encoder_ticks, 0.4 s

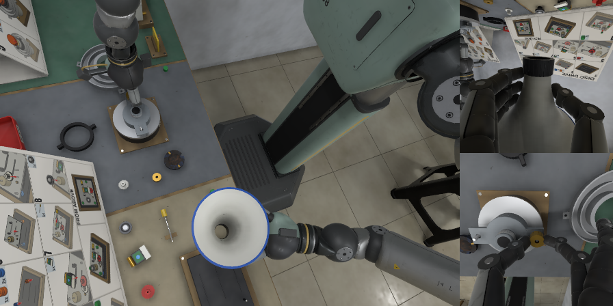R joints 104 21 -123 100 -60 8 -109, 519 -115 86, 0 0 -100, 10 -100 0, 16, tips 0 -17 145, 23 89 139, 0 17 146, -23 92 138. L joints 23 89 -96 132 55 4 -44, 427 282 174, 89 -44 -12, 45 89 3, 38, tips 0 29 145, 23 -25 146, 0 -26 146, -23 -33 146. Torso joints 752. Base. Camera 550 296 766, -30 -26 -92, -92 35 20
3234,2292,644,3182,1362,2141,806,16,0,-17,145,23,89,139,0,17,146,-23,92,138,2308,3064,955,3554,2675,2096,1547,38,0,29,145,23,-25,146,0,-26,146,-23,-33,146,752,0,0,2048

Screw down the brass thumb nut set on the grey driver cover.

3182,2317,722,3168,1291,2110,1328,1,0,-6,140,23,78,145,0,1,139,-23,89,140,2307,3064,955,3554,2676,2096,1546,23,0,20,142,23,-21,145,0,-18,144,-23,-28,146,753,0,0,2048
